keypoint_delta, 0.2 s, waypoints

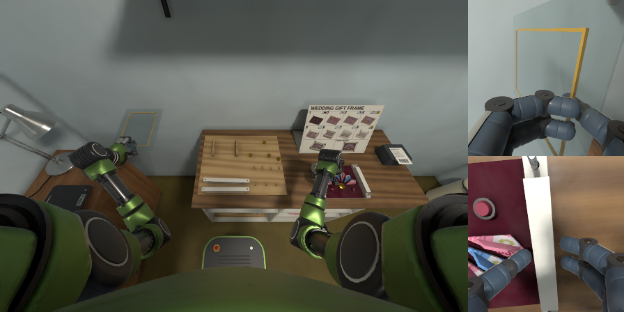R 482 807 353, -3 100 -1, -100 -3 0, 31, tips 0 -25 145, 12 23 146, -12 23 146. L -485 593 458, -1 38 93, 0 93 -38, 0, tips 0 24 145, 12 19 116, -12 19 116. Base. Head 0 57. Camera 1654, 0 85 53, 100 0 0

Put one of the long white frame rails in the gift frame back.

R491476500505499501496499499t500500500i500500500m500500500 L500500500500503498500495502t500475489i500505499m500505499 B500500500
